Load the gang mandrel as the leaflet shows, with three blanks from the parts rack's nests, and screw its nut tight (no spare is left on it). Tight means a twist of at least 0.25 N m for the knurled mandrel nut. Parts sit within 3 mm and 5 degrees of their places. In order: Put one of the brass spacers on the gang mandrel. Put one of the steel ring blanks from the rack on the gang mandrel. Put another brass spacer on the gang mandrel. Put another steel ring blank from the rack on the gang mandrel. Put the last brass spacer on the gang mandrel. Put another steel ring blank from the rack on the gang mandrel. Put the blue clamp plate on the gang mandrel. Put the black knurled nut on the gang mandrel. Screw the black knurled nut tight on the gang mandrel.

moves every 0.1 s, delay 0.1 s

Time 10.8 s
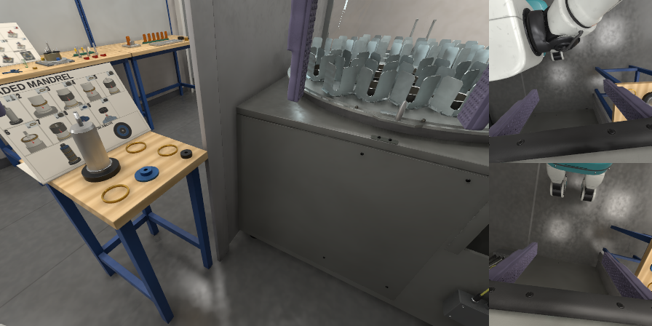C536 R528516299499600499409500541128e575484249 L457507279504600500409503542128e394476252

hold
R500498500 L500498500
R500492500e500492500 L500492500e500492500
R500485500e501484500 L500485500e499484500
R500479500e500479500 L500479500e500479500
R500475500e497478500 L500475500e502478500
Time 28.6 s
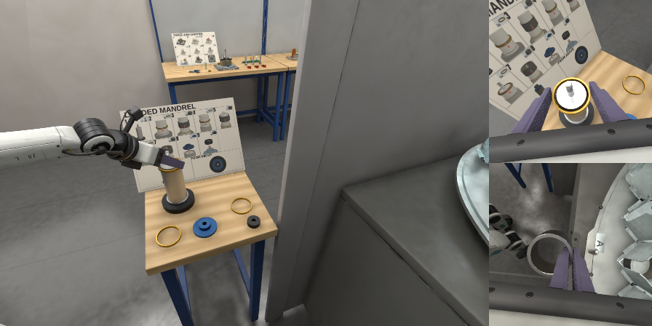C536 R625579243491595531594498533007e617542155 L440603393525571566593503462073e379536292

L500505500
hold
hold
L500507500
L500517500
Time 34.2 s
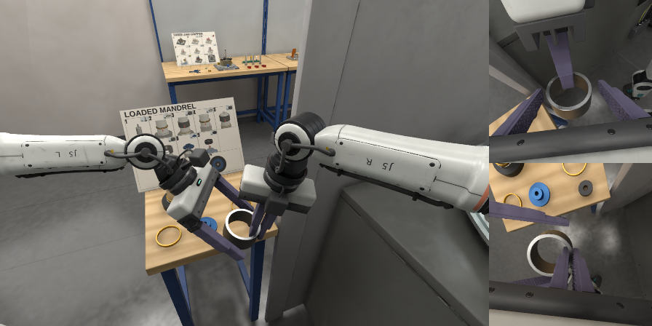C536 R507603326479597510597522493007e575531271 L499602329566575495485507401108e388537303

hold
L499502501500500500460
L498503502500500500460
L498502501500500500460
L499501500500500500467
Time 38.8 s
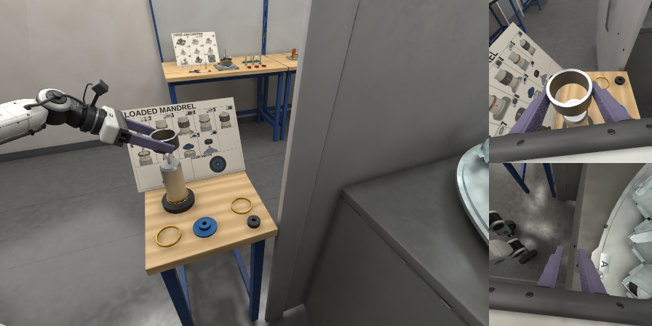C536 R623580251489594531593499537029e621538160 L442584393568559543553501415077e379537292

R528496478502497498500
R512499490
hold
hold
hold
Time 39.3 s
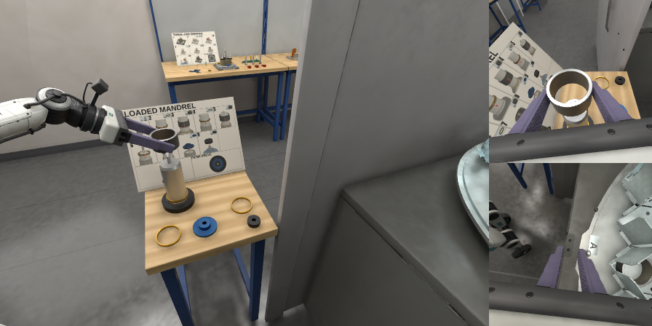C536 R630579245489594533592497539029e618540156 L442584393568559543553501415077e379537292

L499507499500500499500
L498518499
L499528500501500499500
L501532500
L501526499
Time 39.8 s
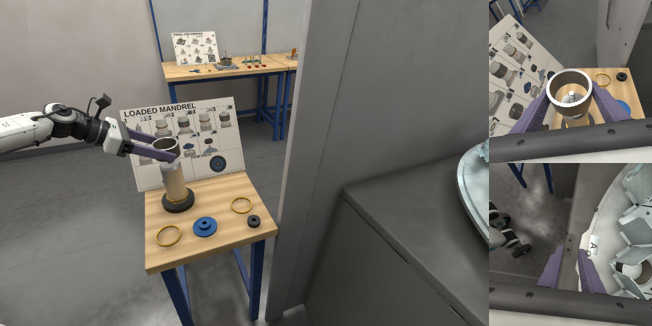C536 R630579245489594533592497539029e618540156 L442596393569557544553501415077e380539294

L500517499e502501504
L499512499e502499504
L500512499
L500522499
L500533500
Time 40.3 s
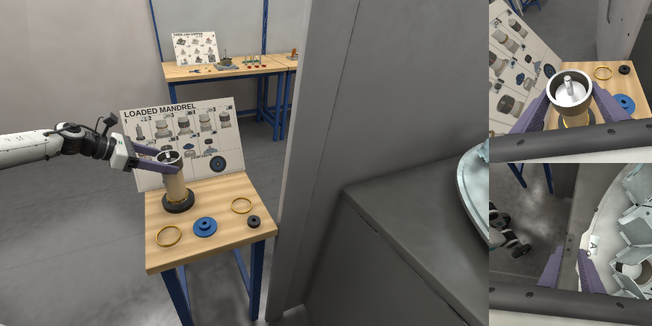C536 R630579245489594533592497539029e618540156 L442606393569558544553501415077e382540296

L500540500
L500542499
L500543499
L500540500
L500527500
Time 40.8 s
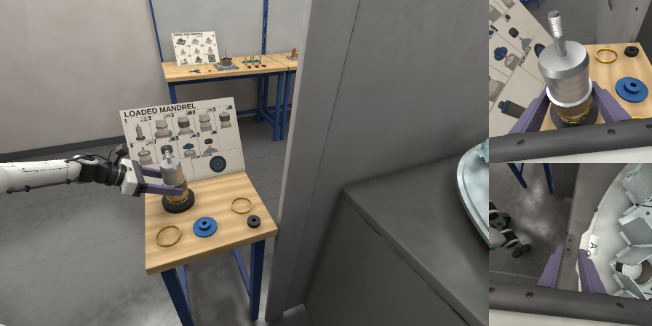C536 R630579245489594533592497539029e618540156 L442632393569557543552501415077e389550302

L500512500
hold
hold
hold
R506495504498498498500 L500503500500500500521
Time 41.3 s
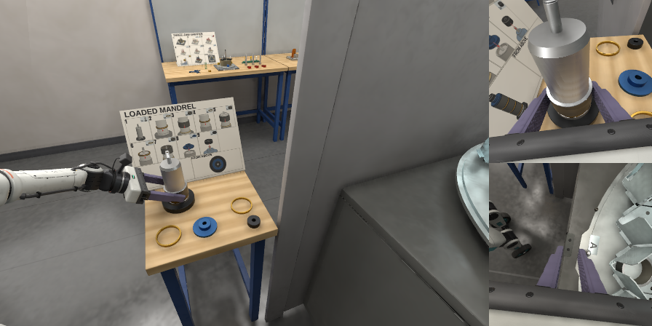C536 R630579245489594533592497539029e618540156 L442633393569558544553502415077e390552303

R512490509496496496500 L500502500
R517487515494495495500
R519485517493494495500 L500501500
R521484518493494494500
R523485517494494493500 L497499498
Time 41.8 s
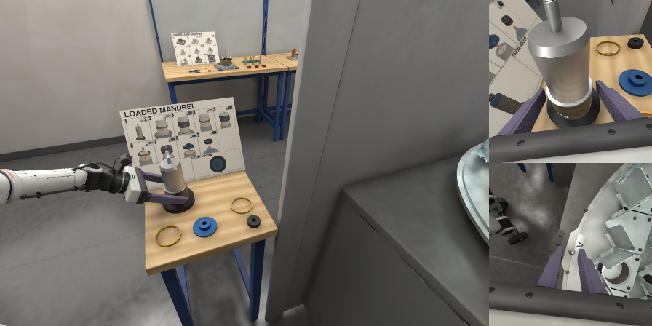C536 R639572253495598521587494548029e626534172 L442633393569558544553502415098e390552303

R526486514494494494500 L485498492
R528488512494495494500 L474496485
R529491510494496494500 L469488477499500500500
R530493508495496495500e502488522 L471477472499499500500
R531497506496496496500 L488463472499498501500
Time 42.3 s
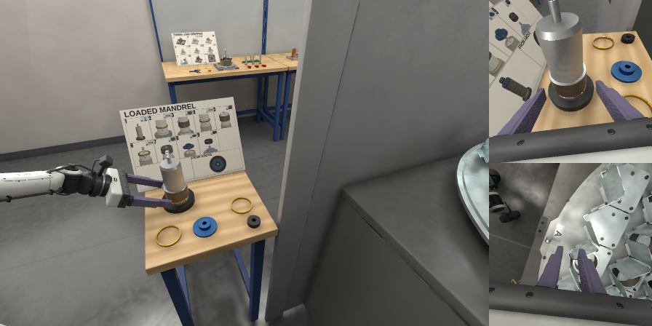C536 R655566259503599510581492558029e629527188 L429627384568558544554501416098e380545293

R532501504497497496500 L507454474498497502500
R533504502498498496500 L516452475498497502500
R532504501498498497500 L519453476498497502500
R529503500498499497500 L526458477498497502500
R524503500498499497500 L535466479498496502500e494490483
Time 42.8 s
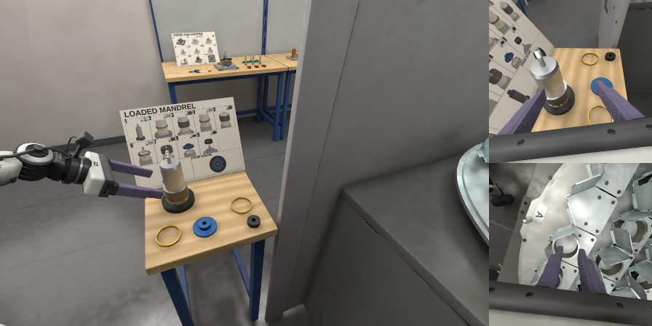C536 R672566261508600505578491562029e629525197 L437602370562563547559502420098e370533274

R514502500 L544478484498496502500
L548489489498496501500
R501500501 L551503495497496501500
L553514504497496502500
L550524513498496502500
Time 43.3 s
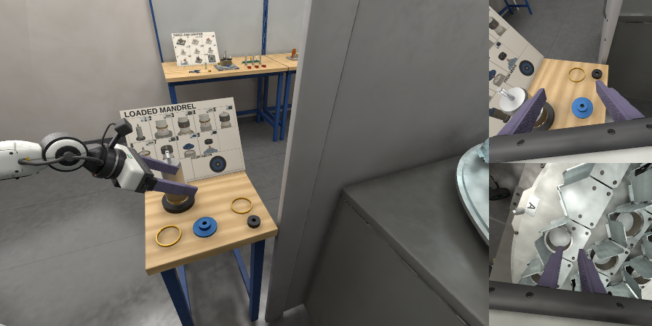C536 R676567261509599504578490562029e629524199 L467600366555567549566501425098e374536283

L543530521499496501500
L536534526499496501500
L532537528499496502500
L531538529499497502500
L531539529499497502500
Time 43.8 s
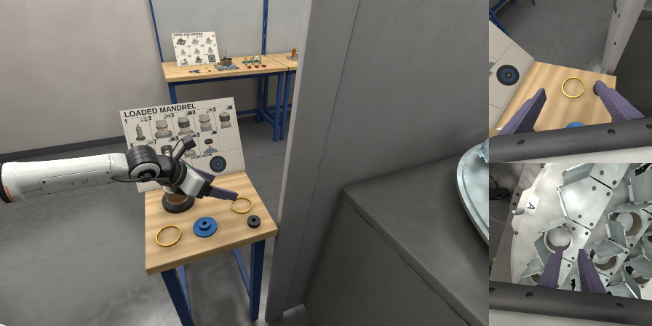C536 R676567261509599504578490562029e629524199 L486617379551570551570501428098e391554303

L529536527499497502500
L525531524500497502500
L515520516500498501500
L504508507
hold
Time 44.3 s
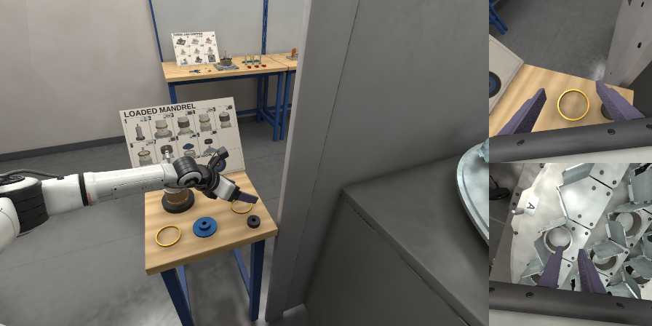C536 R676567261509599504578490562029e629524199 L497630389548571551572501431098e407564311

hold
L499501500
hold
R501503500 L499502500500500500491
R502512500 L499507499
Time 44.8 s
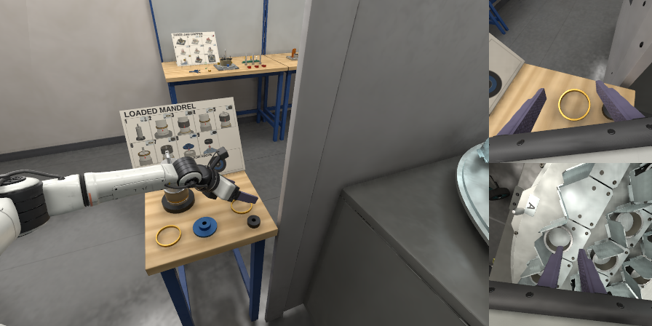C536 R676567261509599504578490562029e629524199 L497630389548571551572501431098e407564311

R504523500 L499512498
R505534501501500501500 L499516497500499501500
R505540501 L499519497
R505540501 L499518498
R503535501 L499515500
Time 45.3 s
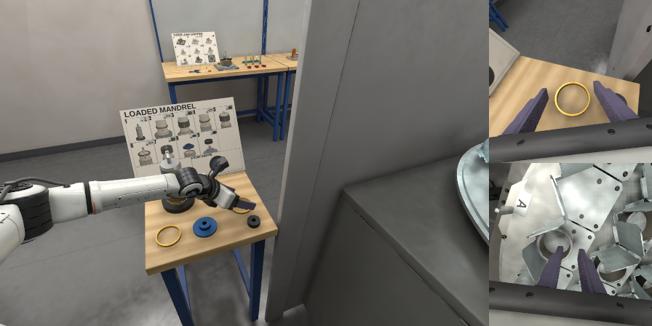C536 R678586261508600505578491562029e630530197 L496639388547572552573502431089e408567310

R502525501 L500511500
R502514500 L500507500
R501506500
hold
hold
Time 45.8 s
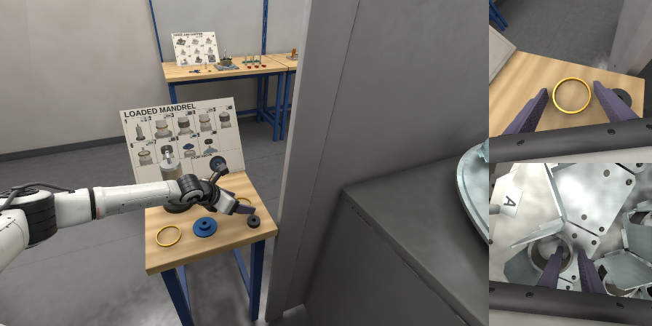C536 R679593262508600505578490562029e630533197 L496642388547571552573502431089e409569310

R500500500500500500471 L500501500500500500473
hold
hold
hold
hold
hold
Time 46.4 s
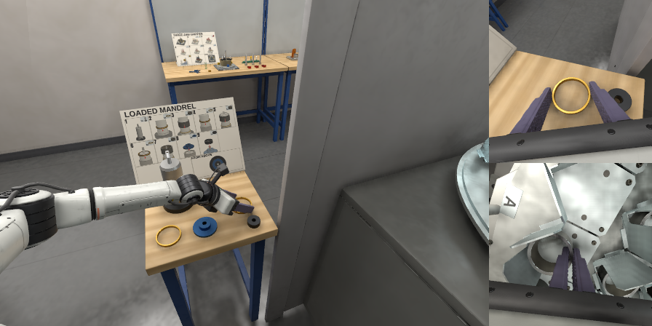C536 R679593262509599505578490562008e630533197 L496642388547571552573502432074e409569310

R500499499
R499491499 L500494500
R498478498499500499500 L500485500
R496462498 L497469501
R495450498 L490458502500499500500
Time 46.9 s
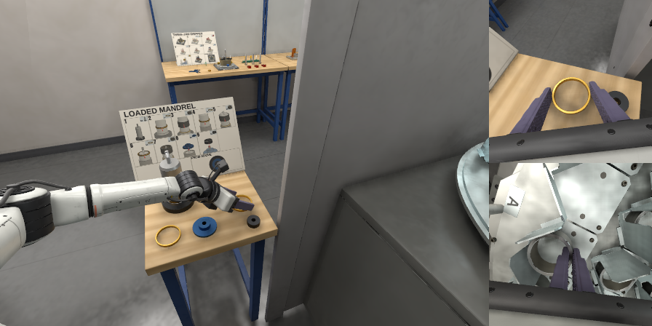C536 R678585261510599505578490562008e629530196 L496635388547572552573502432074e406566310

R496449498e497482505 L484451502500498500500
R496455499 L479449502500497500500
R495467499 L475448502500496500500
R494481500 L473447503500496500500
R486490500501500501500 L472447503500497500500
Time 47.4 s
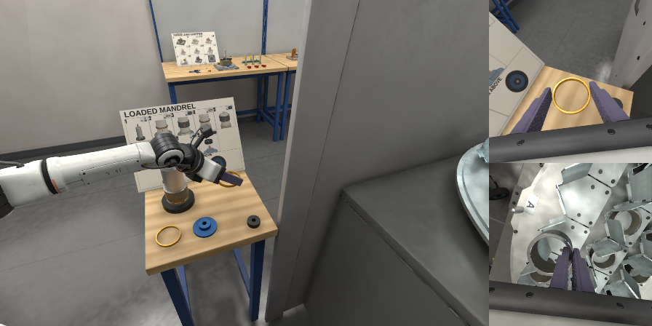C536 R676565260510599504578490562008e629524199 L484607389543572555577503437074e395554307

R474492500502501502500 L471448503500497499500
R464495499502502503500 L466453504500496499500
R457500499503503504500 L459460504500496500500
R456505496504504505500 L452475504500496500500
R457509491505504506500 L446490504500496500500
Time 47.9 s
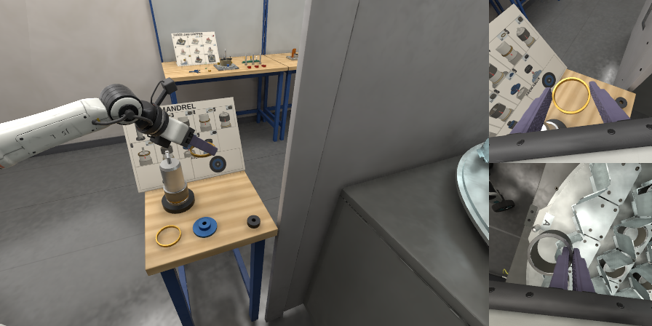C536 R657564260506599510581489558008e629527188 L463584391539571558581502442074e384544298

R461512485506505507500 L444502505500496500500
R464516479507506508500 L447510505500496500500
R468519476508507509500 L463518503
R471519476509507509500 L482524501
R473518478508506509500 L494526501500499501500
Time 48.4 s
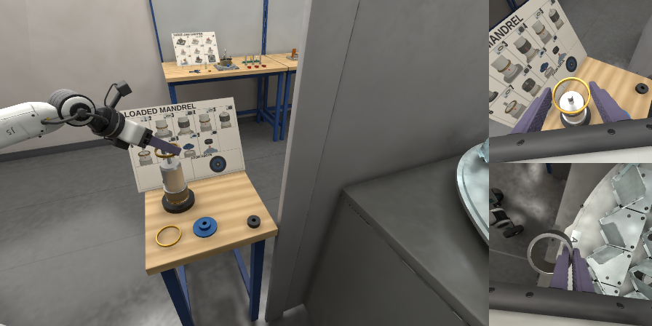C536 R638574248495597525588492546008e623536165 L440591392537571560584502446074e377539289

R476516479506505508500e480516465 L499523501
R484510486504503505500e486513477 L501515500
R493503495502501503500
L500501500
hold
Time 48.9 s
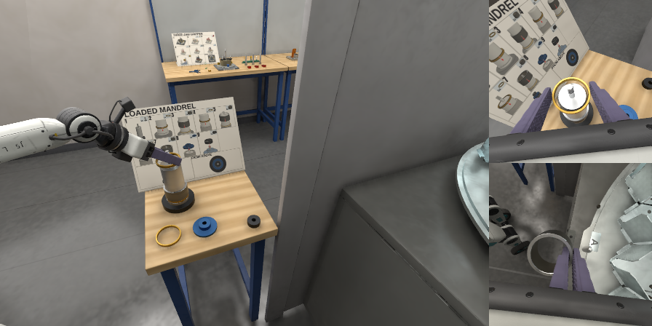C536 R630579242489594532591496542008e617541154 L440598393536572560585502447074e377540289

hold
L500501500500500499500
L501504500
L502508499
L501509499501500500500
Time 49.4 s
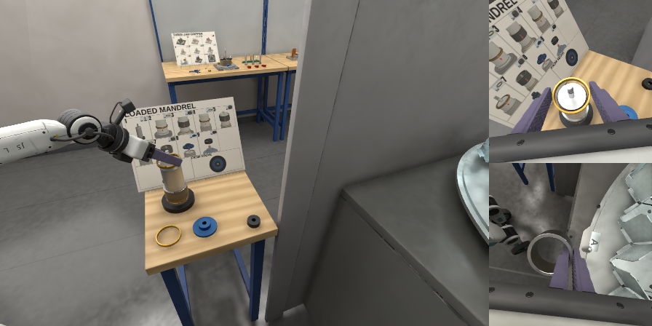C536 R630579242489594532591496542008e617541154 L441599392536571560585502447074e377541289

L500509500
L500508500
L500508500
L500508500
L500505500
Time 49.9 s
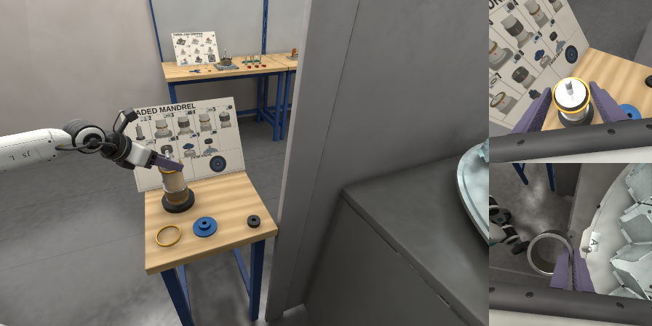C536 R631579242489594532591496542008e617541154 L441604393536571561584502447074e378542290

hold
hold
L500506500
L500513500
L500523500
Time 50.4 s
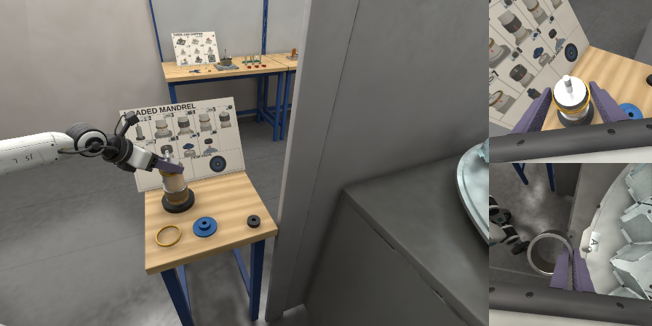C536 R631579242489594532591496542008e617541154 L441607393536571560585502447074e378543290

L501530500e504504506
L501530500e505505506
L501525500
L500518500
L500510500
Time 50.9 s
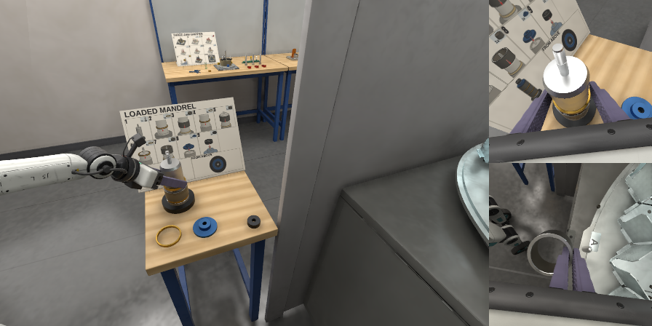C536 R631579242489594532591496542008e617541154 L441622393536571561585502447074e380546293

hold
hold
hold
L501501500500500500534
hold
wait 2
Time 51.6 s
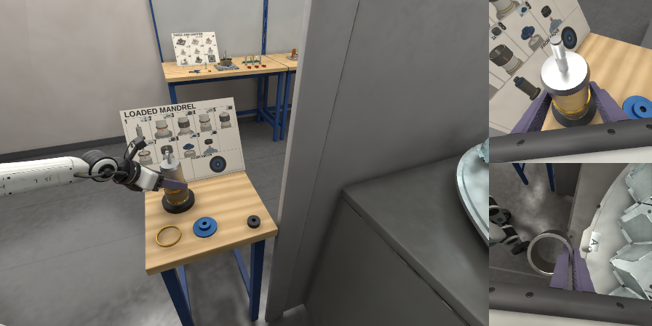C536 R631579242489594532591496542008e617541154 L441623393536571561585502447079e380547293

hold
hold
R493500505499501501500
R482504514498503502500
R469508524496505502500 L499500501
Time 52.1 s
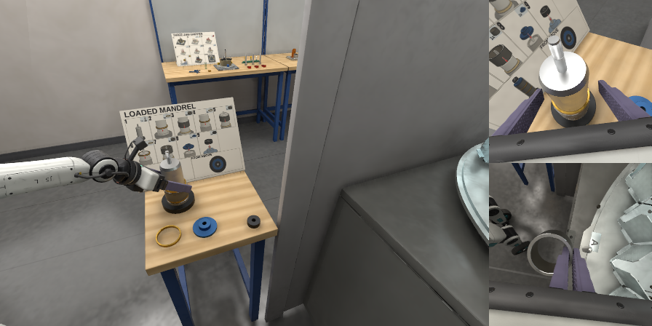C536 R628580244489594531591497540008e618540156 L441623393536571561584502447108e380547293

R458511532495506503500
R453512535495506504500 L495499494
R451513535496506504500 L486499482
R451512534496507504500 L482497467500503500500
R450510534495507504500e512485556 L485494456499507500500
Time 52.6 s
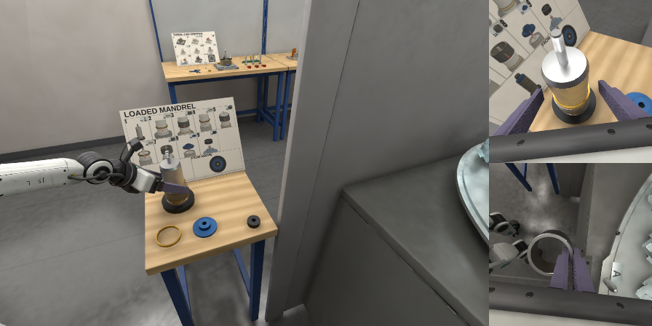C536 R604587262488596524596505529008e628534179 L437623387537571560584502446108e376541287

R452510534495507504500 L497491455499512500500
R455510534496507504500 L512489460498519501500
R456511534496506504500 L525488464498523501500
R456512535496506504500 L536487467498525500500
R455512536496507504500e486495561 L542487469498525500500
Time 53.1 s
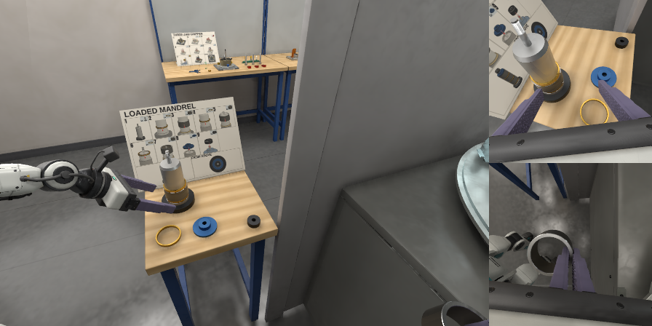C536 R578594280485598516598513516008e628528213 L441617366552573545564502423108e372534279

R454511537496507504500e479496562 L549486472498524501500
R453511538496507504500e475499558 L552487475498522501500
R453511537496507504500e471503554 L552489476498521501500
R453511536496507504500 L550489474498521501500
R452510537496507504500 L548489471499520500500
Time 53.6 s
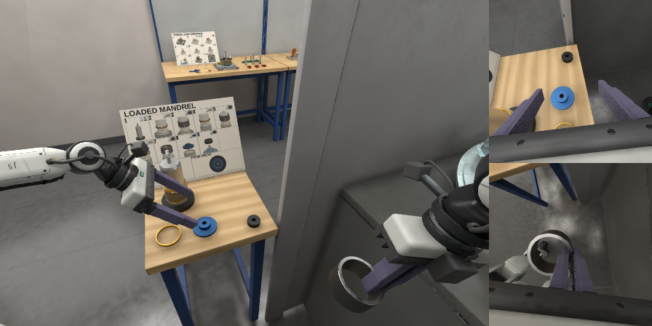C536 R552601300481598508598519501008e613528245 L469610351564575517525500403108e377541289

R452510537496507504500 L546491467499520500500
R453509536496507504500 L544491463498520501500e520512524
R455507533497506503500 L541490463498519501500e523509525
R457501526499504503500 L536492466499517500500
R461496518500502502500 L526494474499512500500
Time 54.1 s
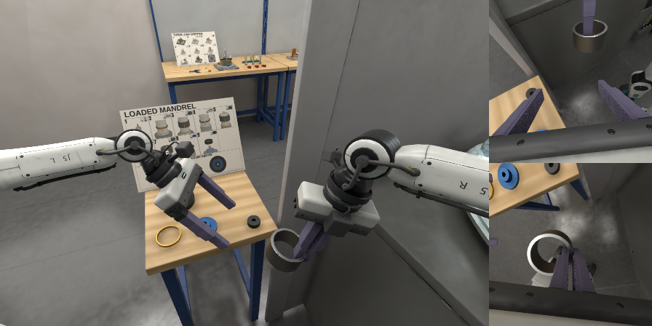C536 R525607318477597502596524487008e589534265 L493605333564576490487498401108e388548302

R465490513 L512496487
R468488509 L503499497500501500500
R472490507
R480493506
R491496503
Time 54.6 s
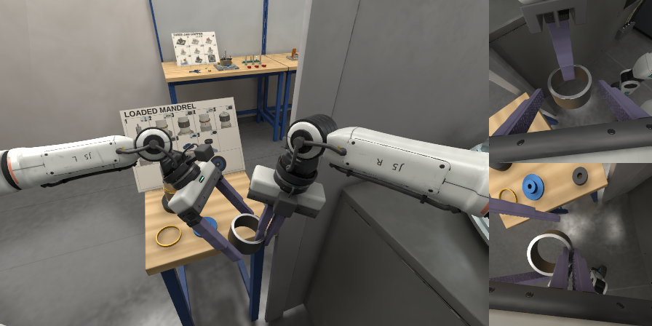C536 R507604324476597502596524486008e574533272 L499604328563577485480497402108e391549304

hold
hold
hold
L500500500500500500460
L500500500500500500460
L500500499500500500460
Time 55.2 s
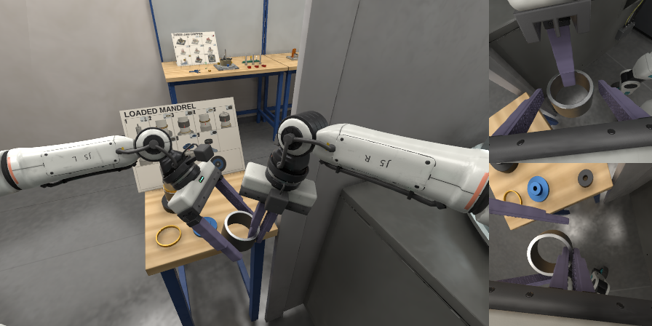C536 R506603324476597503596524486008e574533272 L498604328563576485480497402108e391549304

hold
L500500500500500500466
hold
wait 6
R500500500500500500522
hold
